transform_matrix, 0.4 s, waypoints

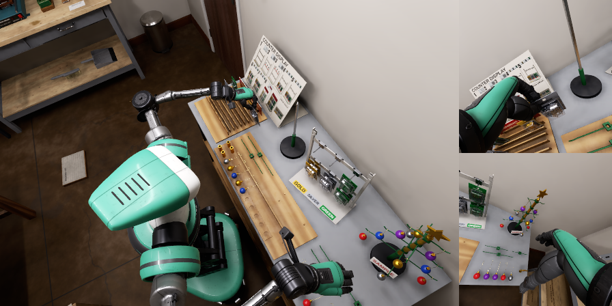R 506 -309 434, 0 0 -100, 100 0 0, 96, tips 15 -12 123, 21 106 124, 4 106 125, -13 107 122, -28 104 102. L 427 478 229, 23 -5 -97, -92 -34 -20, 0, tips 15 -42 124, 24 -53 125, 6 -54 124, -10 -43 56, -22 -41 51. Base. Camera 354 -392 1301, -5 51 -86, 98 -12 -13
right matrix: 0.000 1.000 0.002 0.506 1.000 0.000 -0.001 -0.309 -0.001 0.002 -1.000 0.434; gripper: 0.096; thumb: 0.015 -0.012 0.123; index: 0.021 0.106 0.124; middle: 0.004 0.106 0.125; ring: -0.013 0.107 0.122; little: -0.028 0.104 0.102
left matrix: 0.324 -0.919 0.226 0.427 -0.938 -0.343 -0.051 0.478 0.124 -0.195 -0.973 0.229; gripper: 0.000; thumb: 0.015 -0.042 0.124; index: 0.024 -0.053 0.125; middle: 0.006 -0.054 0.124; ring: -0.010 -0.043 0.056; little: -0.022 -0.041 0.051
base: 0.000 0.000 0.000

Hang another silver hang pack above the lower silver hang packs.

right matrix: 0.000 1.000 0.001 0.506 1.000 0.000 0.000 -0.309 0.000 0.001 -1.000 0.433
left matrix: 0.380 -0.886 0.266 0.480 -0.916 -0.401 -0.029 0.337 0.132 -0.232 -0.964 0.251; thumb: 0.017 -0.054 0.119; index: 0.022 -0.047 0.123; middle: 0.006 -0.049 0.122; little: -0.022 -0.042 0.051
